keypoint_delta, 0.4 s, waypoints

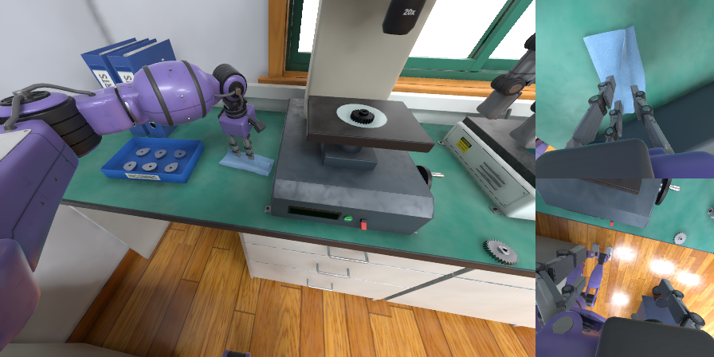R 322 106 160, 0 100 0, 99 0 -16, 128. L -80 412 518, 6 98 17, 34 -18 92, 25. Camera 481, 0 74 67, 100 0 0

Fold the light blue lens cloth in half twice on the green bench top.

R500501500 L495506482491509477490499475
